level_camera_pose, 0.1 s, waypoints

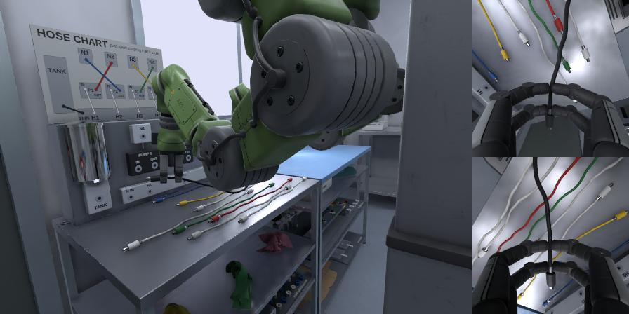R 2 195 847, -8 99 6, -99 -7 -7, 1, tips 19 -9 131, 18 8 131, -18 9 130, -18 -10 130. L -187 170 622, -16 98 13, 28 17 -95, 1, tips 18 9 131, 18 -8 131, -18 -9 130, -18 9 130. Base. Camera 1163, -1 18 98, 100 5 0
R501549462492599506401493493001t500500500i500500500m500500500r500500500 L453543406484598513528517405001t500500500i500500500m500500500r500500500 B500500500

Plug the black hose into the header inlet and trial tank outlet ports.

R501549462492599506400492494000t500506496i500489494m500491495r500510495 L453542406484598513528517406001t500494496i500510494m500509495r500492496 B500516500
